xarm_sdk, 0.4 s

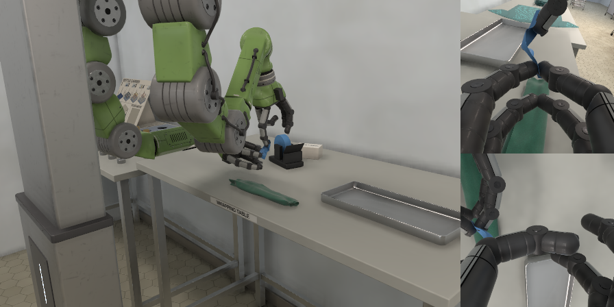R 494 -6 1054, 28 0 -96, 96 0 28, 12, tips 18 21 110, 18 49 147, -18 21 146, -18 -61 147. L 428 5 980, 9 -98 -17, -99 -12 13, 0, tips 19 6 148, 18 -7 148, -18 -5 148, -18 6 147. Base. Camera -327 -847 1321, 59 76 -27, 78 -62 -4
right.set_servo_cartesian([493.6, -5.6, 1054.1, 163.8, 0.0, 89.9])
right.set_gripper_position(81)
right.move_thumb(18.4, 21.4, 110.0)
right.move_index(18.4, 49.5, 146.7)
right.move_middle(-18.4, 21.1, 146.5)
right.move_ring(-18.4, -60.7, 146.5)
left.set_servo_cartesian([428.4, 5.3, 980.3, 142.9, -78.0, -46.8])
left.set_gripper_position(0)
left.move_thumb(18.6, 6.2, 147.8)
left.move_index(18.4, -7.3, 147.6)
left.move_middle(-18.4, -4.8, 147.6)
left.move_ring(-18.4, 6.4, 147.3)
base.move(0.0, 0.0, 0.0)

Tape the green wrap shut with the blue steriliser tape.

right.set_servo_cartesian([483.4, -4.3, 1047.8, 165.0, 0.0, 89.9])
right.set_gripper_position(76)
right.move_thumb(18.4, 22.5, 112.5)
right.move_index(18.4, 49.7, 146.4)
right.move_middle(-18.4, 21.2, 146.4)
right.move_ring(-18.4, -60.2, 146.2)
left.set_servo_cartesian([433.9, 6.1, 974.7, 211.9, -77.1, -117.7])
left.set_gripper_position(4)
left.move_thumb(18.5, -3.9, 142.9)
left.move_index(18.4, 6.8, 141.6)
left.move_middle(-18.4, 8.2, 141.6)
left.move_ring(-18.4, -6.6, 141.4)
base.move(-0.1, 0.0, 0.0)
